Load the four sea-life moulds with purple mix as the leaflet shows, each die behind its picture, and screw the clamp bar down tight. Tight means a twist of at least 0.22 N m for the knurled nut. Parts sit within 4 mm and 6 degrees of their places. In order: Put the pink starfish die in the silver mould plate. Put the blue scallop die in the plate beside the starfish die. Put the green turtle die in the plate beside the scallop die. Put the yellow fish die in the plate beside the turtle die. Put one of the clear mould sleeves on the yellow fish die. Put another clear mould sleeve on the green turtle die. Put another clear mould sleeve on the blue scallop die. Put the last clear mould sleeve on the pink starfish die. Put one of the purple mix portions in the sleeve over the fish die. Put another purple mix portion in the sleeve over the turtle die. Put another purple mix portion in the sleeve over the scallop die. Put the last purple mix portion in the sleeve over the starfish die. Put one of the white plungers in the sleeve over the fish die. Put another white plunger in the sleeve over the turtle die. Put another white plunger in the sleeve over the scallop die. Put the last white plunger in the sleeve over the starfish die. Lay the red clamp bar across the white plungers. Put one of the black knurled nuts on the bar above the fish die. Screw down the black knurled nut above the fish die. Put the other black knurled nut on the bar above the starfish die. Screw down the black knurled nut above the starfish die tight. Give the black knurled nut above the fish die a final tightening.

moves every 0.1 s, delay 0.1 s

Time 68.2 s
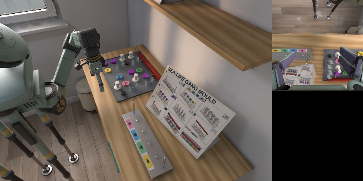C546 R457649404500600500459500591120e412632468

hold
R500497500
R500490500e500491500
R500482500e500482500
R500476500e500476500
R500475500e500476499
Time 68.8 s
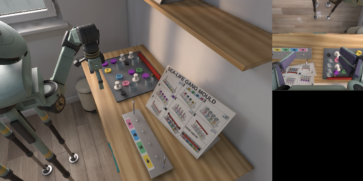C546 R457643404500600500459500591120e412628468

R500475500e500477499
R500480500e500479500
R500488500e500484502
hold
hold
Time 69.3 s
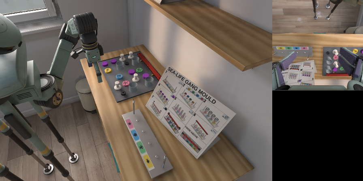C546 R457633404500600500459500591120e412617468

hold
hold
hold
B504500500
B517501499
B533503499
